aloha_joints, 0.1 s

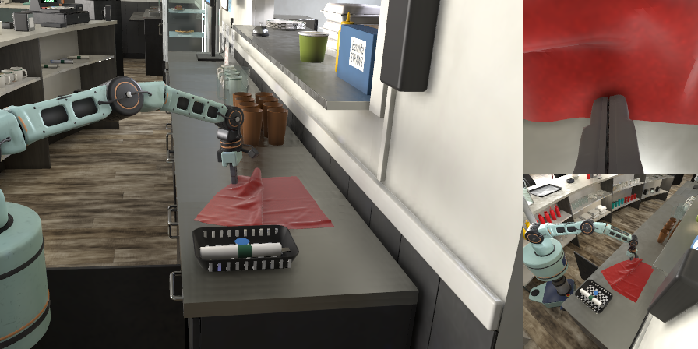R joints 3 77 -23 36 19 65 49, 799 -149 -11, 6 -11 -99, -90 -44 -1, 0. Torso joints 210. Camera -525 -1164 642, 77 53 -34, 58 -81 4
[0.047, 1.343, -0.406, 0.627, 0.330, 1.135, 0.858, 0.00, 0.210]

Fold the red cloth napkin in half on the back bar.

[0.036, 1.327, -0.402, 0.672, 0.329, 1.108, 0.842, 0.00, 0.210]
